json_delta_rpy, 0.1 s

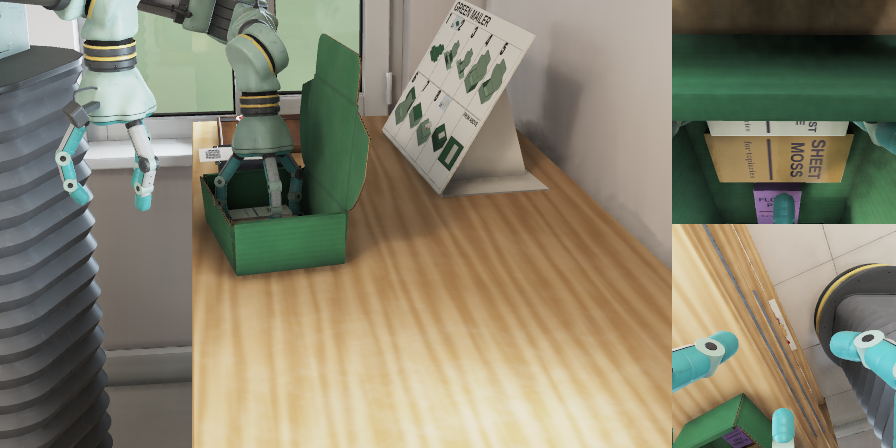R 444 -239 950, 0 0 -100, -87 50 0, 74, tips 0 -45 147, 39 23 146, -39 22 147. L 500 109 809, 9 -15 -98, 45 89 -9, 104, tips 0 58 146, 58 -34 147, -48 -28 146. Base. Camera 1042 -1345 1355, -27 90 -34, 96 28 0

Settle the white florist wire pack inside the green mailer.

{"left": {"position": {"x": -0.1, "y": -0.1, "z": -1.6}, "grip": 0.72}}
